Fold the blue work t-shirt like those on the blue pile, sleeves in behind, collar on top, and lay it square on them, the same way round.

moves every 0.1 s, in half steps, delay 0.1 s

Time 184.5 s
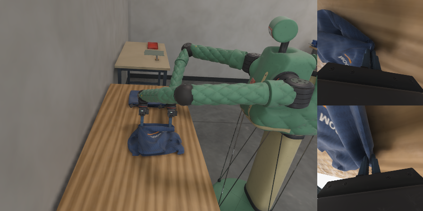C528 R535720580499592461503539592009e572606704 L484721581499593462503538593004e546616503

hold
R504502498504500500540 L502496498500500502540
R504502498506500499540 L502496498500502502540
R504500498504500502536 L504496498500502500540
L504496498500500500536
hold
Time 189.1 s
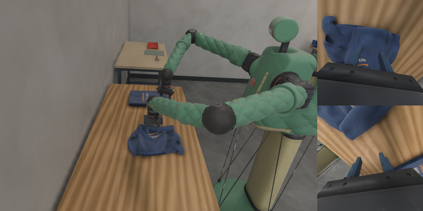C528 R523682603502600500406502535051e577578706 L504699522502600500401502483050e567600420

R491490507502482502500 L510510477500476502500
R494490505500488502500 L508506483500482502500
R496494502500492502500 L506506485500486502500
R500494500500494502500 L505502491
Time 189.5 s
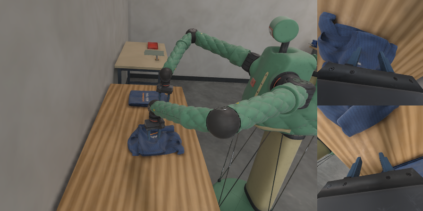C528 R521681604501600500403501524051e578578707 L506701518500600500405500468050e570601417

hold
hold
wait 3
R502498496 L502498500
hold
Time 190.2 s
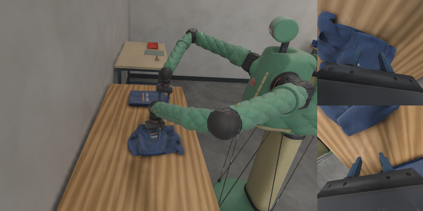C528 R521681604500600501402500522051e577578707 L506702517500600500406500466050e570602416

hold
hold
R501496494500506500503 L501496492
R498498486500512502500 L498494486
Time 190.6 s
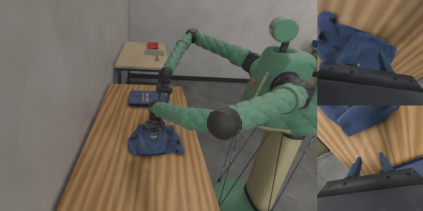C528 R521681604500600501402500522051e577578706 L506702517500600500406500466050e570602416

R497498476500520502500 L493492477500502500500
R497500470500526500500 L491492469500504500500
R496500462500530500500 L488490461500506500500
R495500456500532500500 L487490455500506500500
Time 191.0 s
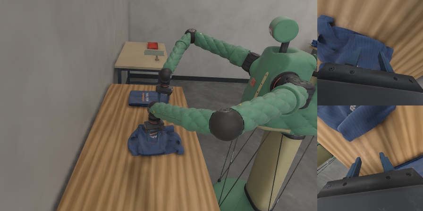C528 R520682599500600501407500537054e573578702 L504701512500600500405500468050e572601413

R493500453500532500500e460502450 L485488451500506500500e506498485
R493502454500532500500e463502452 L484488449500508500500e509498489
R493502456500532502500e465506454 L482486448500508500500e511502487
R495502456500532502500e467506455 L482486448500506500500e508504485
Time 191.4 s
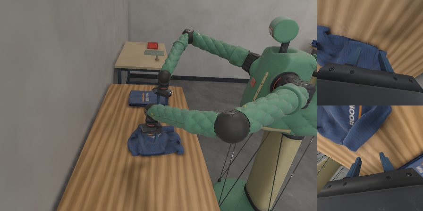C528 R517683588500600501421500561054e567577694 L500699500500600500404500473050e576600408

R493502454498532500500e467508453 L482486448500506500500e509504489
R493502456498534500500 L482486448500508500500e507504491
R493502456500534500500 L482488448500508500500e505504493
R493500456500532502500 L484488447500508502500
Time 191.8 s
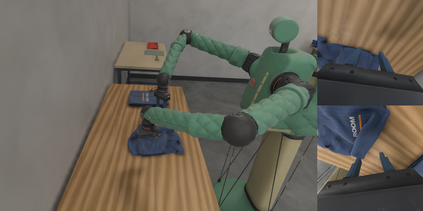C528 R515683579500600500438500578054e561576685 L495696489500600500402500479050e580599404

R493504454500532500500 L484488447498508502500
R493502456500532500500 L482486450498506500500
R493502456500534500500 L482484450500506500500
R493502456500534502500 L482486450500508500500
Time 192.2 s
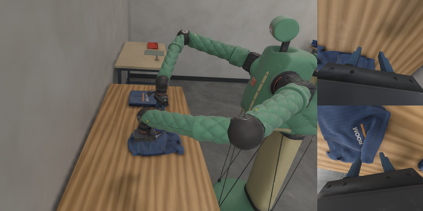C528 R514684570500600501456500590054e556577676 L492695479500600500401500483050e584599399

R493502458500532502500 L482486450500508500500
R495502456498532500500 L482486450500508500500e498500502
R493502458498532500500 L482486448500506500500
R493502458500532500500e478508450 L483486452498506500500
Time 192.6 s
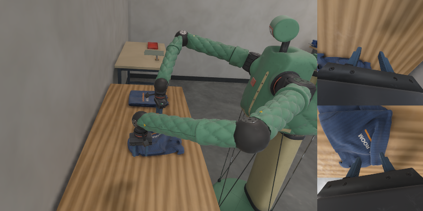C528 R512686559500600500482500598054e552579668 L487692466500600500401500489050e587598397

R493500458500532502500e478506448 L485486453498506500500
R495502458500532502500e478514448 L485488457500508500500
R495504458500532500500e478518446 L488488463500506502500
R493502458498532500500 L491488471498504502500
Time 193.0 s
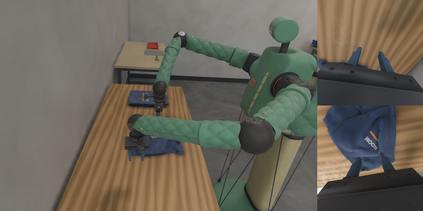C528 R510687550500600501506499600054e549578658 L483691457500600500400500494050e589598395

R493504456498534500500 L493490477498502500500
R493504458500534500500 L496492486500502500500
R495506458500532500500 L499496494500502500500
R495506458500532502500
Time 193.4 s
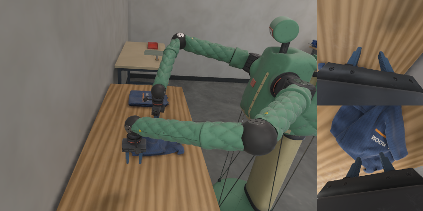C528 R508688541500600501527499596054e546579649 L482690453500600500400500496050e590598394

R493506458500532502500
R494508460500532500500
R496510460498534500500
R496514460498534502500e488518445
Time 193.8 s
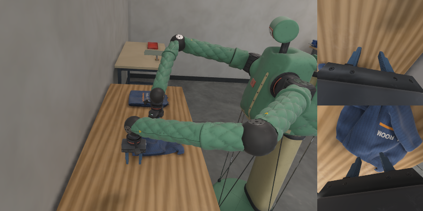C528 R507690532500600501550499587054e543581640 L482690453500600500400500496050e590598394

R494516462500532502500e488522443
R496518462500532500500e488528445
R496522466500532500500
R498526468500532500500
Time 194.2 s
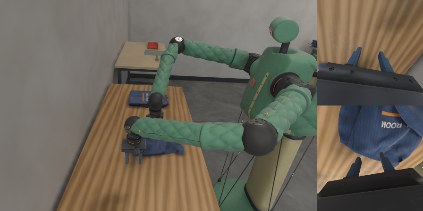C528 R505696523500600501572499570054e541583631 L482690453500600500400500496050e590598394

R499530474498532502500
R500534478498532502500
R500536484500530500500
R501538488500526500500
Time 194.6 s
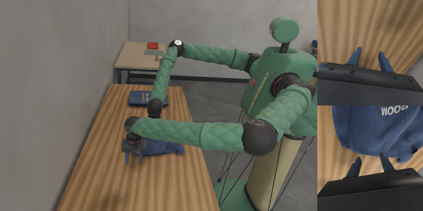C528 R504703517500600501586500551054e540588624 L482690453500600500400500496050e590598394

R499536494500520502500
R504536498500514500500
R504530500498508500500
R502524500
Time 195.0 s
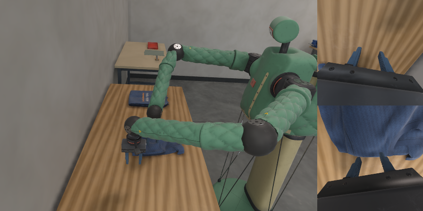C528 R504711516500600501591499541054e540593621 L482690453500600500400500496050e590598394

R502516502
R504512502
R502504502
hold
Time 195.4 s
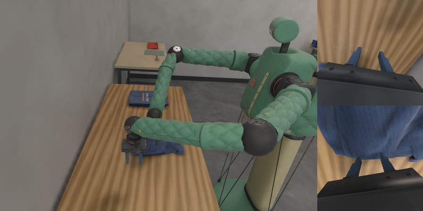C528 R504715516500600500591500541054e539595621 L482690453500600500400500496050e590598394

hold
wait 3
R502496504 L502494504
R503496506 L503494506
hold
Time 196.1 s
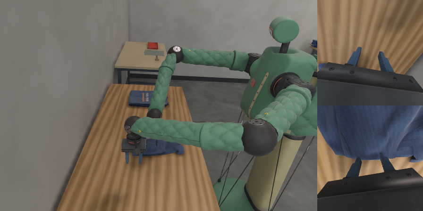C528 R504715516500600500591500541054e539595621 L482690453500600500400500496050e590597394

hold
hold
R502504502
R504512502
R506518501
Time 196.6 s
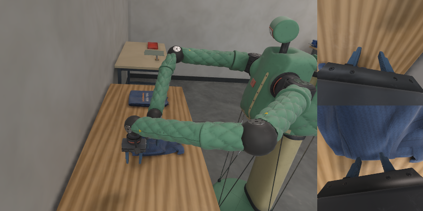C528 R504716516500600500591500541054e539596621 L482690453500600500400500496050e589597394

R506520503
R506522503
R506520503
R506518503 L502496502
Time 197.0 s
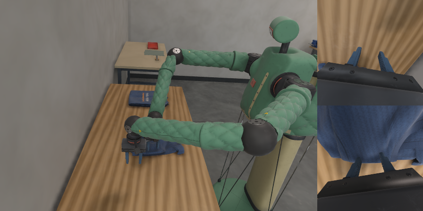C528 R505720516500600500591500541054e539599620 L482690453500600500400500496050e589597394

R506514503
R504508502
hold
hold
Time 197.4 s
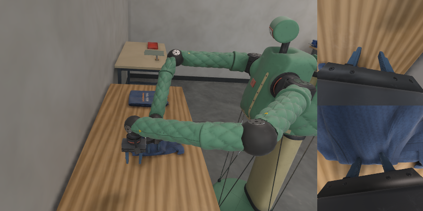C528 R506724516500600500591500541054e539601620 L482690453500600500400500496050e589598394

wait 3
R502500502
R502502502
R502502502
R502502502
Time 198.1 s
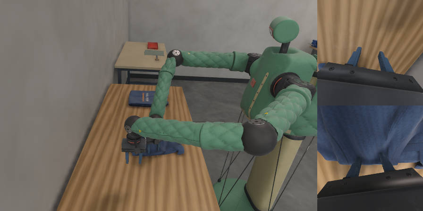C528 R506724516500600500591500541054e539601620 L482690453500600500400500496050e589598394

R502504502
R502504502
R502502502
R502502502
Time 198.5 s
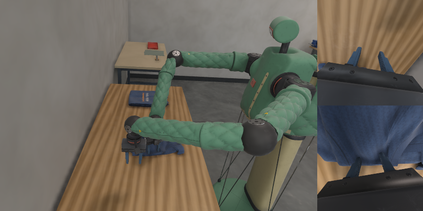C528 R506726516500600500591500541054e539602619 L482690453500600500400500496050e589598394

R502502502
R502502502
hold
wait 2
R502502502500498500490
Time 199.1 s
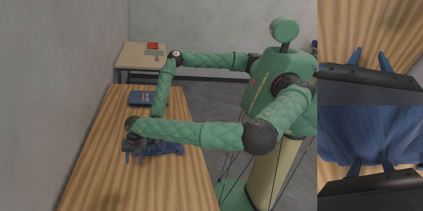C528 R506726516500600500591500541054e539602619 L482690453500600500400500496050e589598394

R502502502500498500490
R502502502500500500490
R502502502500500500490
R504502502500500500490
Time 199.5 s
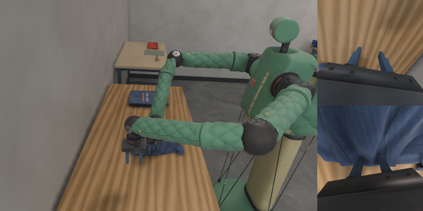C528 R506726516499600500591500541035e539602619 L482690453500600500400500496050e589598394

R504502504500500500490
R504502504500500498490
R502502502500500498490
R502502502500500500490
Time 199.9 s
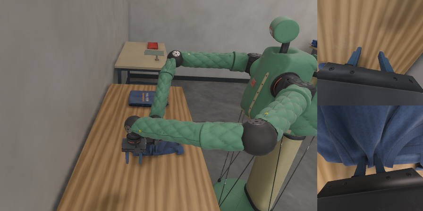C528 R506726516500600500591500541015e539602619 L482690453500600500400500496050e589598394

R504502502500500500492
R504502502500500500493
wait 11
R504502502
hold
hold
hold
hold
hold
hold
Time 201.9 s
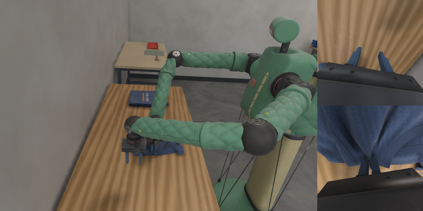C528 R506726516500600501591500541009e539602619 L482690453500600500400500496050e589598394

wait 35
R502494502500496500500
R500490504498492498500
R499484506498488498500
R497476508500484500500
R497466510500478500500
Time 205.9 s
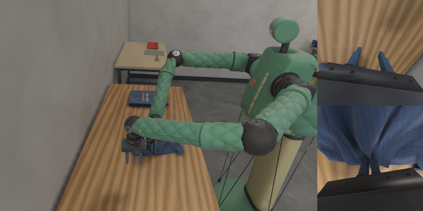C528 R505724517500600500588500547008e539601621 L482690453500600500400500496050e589598394

R495460513500474500500
R494456517500472500500
R494454521500470500500
R491452525500468500500
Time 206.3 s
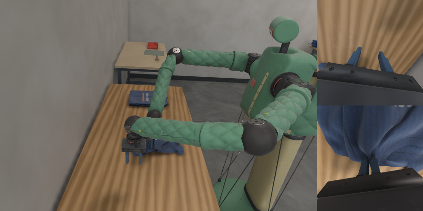C528 R504715520500600500575500566008e540596625 L482689453500600500400500496050e590597394

R491452527498468500500
R493452527500468500500
R493452529500470500500
R491450529500470500500
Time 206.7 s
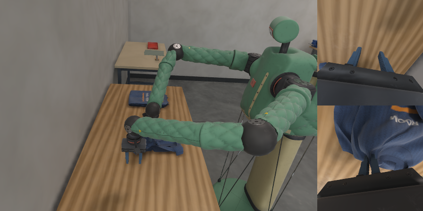C528 R501705526500600500558500581008e541591632 L482690453500600500400500496050e590598394

R492452533500470500500
R493458531500472500500
R495464527500476500500
R494470521500482500500
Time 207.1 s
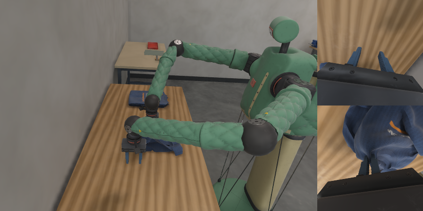C528 R500697531500600500542500591008e542587640 L482690453500600500400500496050e590598394

R498480514500488500500e500502500
R501490510500494500500e497508490
Re497510488
R502496502
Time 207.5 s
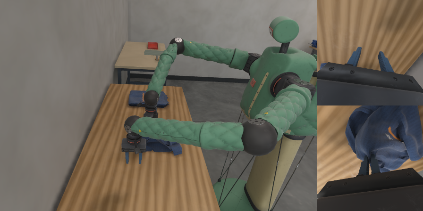C528 R499694534500600500535500594008e543585641 L482690453500600500400500496050e590598394

hold
hold
hold
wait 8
R501492508500496500500
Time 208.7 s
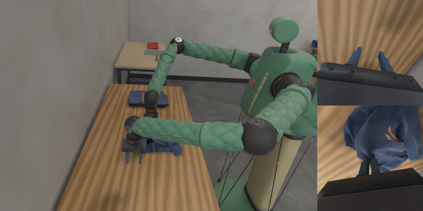C528 R499694534500600500535500594008e543585641 L482690453500600500400500496050e590598394

R499486512500492502500
R496478519500488502500
R494474523500486500500
R491468529500482500500
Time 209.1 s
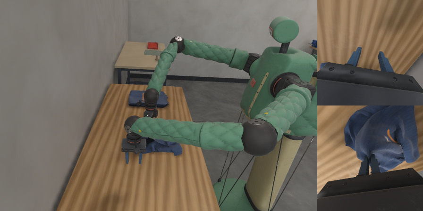C528 R498691537500600500528500596008e544583644 L482690453500600500400500496050e590598394

R490464535500478500500
R488460540500474500500
R488458542500470500500
R487458546500470500500
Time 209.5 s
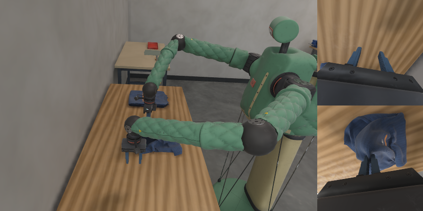C528 R495683545500600500509500600008e546580652 L482690453500600500400500496050e590598394

R487460546500470500500
R487464548500468500500
R487466548500466500500
R486468554500466500500
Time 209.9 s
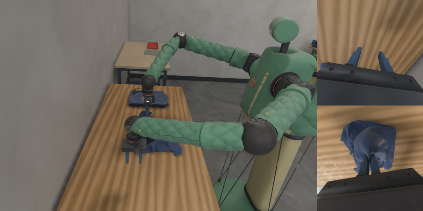C528 R492676554500600500486500599008e549578661 L482690453500600500400500496050e590598394

R488472554500464500500
R488476556500464500500e509504525
R486476556500462500500
R486478558500462502500
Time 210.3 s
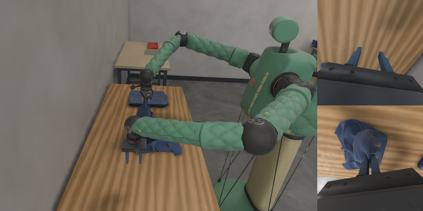C528 R489671566500600500460500592008e553576669 L482689453500600500400500496050e590597394

R488484558500462500500
R488486554500466500500
R488488552500468500500
R491490543500472500500
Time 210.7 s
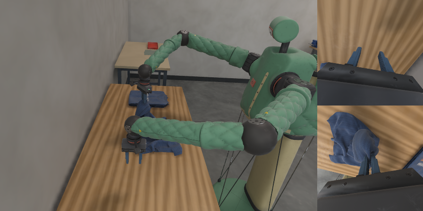C528 R485668578500600500436500577008e557577677 L482690453500600500400500496050e590598394

R494490537502476500500
R497492528500482502500
R498494520500488502500
R499496512500494500500
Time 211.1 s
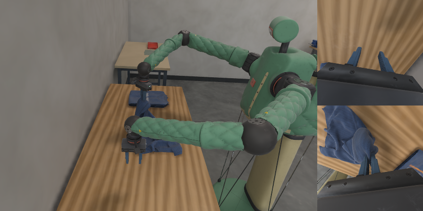C528 R484667583500600500427500568008e559578682 L482690453500600500400500496050e590598394

hold
hold
R502496502
hold
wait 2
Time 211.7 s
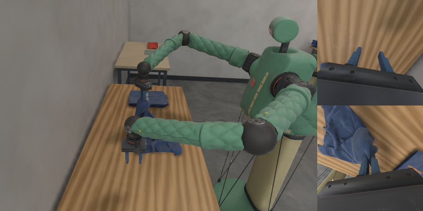C528 R484667583500600500427500568008e559578682 L482690453500600500400500496050e590598394

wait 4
R501498508500496500500 L501496512500500500496
R499498512500492502500 L502496522500498500500
R498500520498488502500 L502498536
R499500524498486500500e498512500 L503498544500496500500
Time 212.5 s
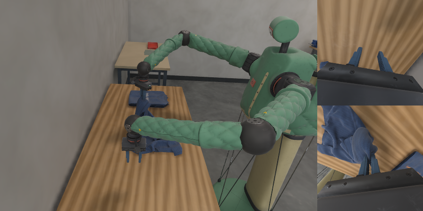C528 R484667585499600500423499564008e560579683 L482690457500600500400500495046e588598395

R497500530500482500500e498510500 L502498556500496500500
R496500535500478500500e498510500 L503500566500496500500
R496502539500476500500e501520508 L504502572500496500500
R496504539500476500500e501522508 L504504574500494500500
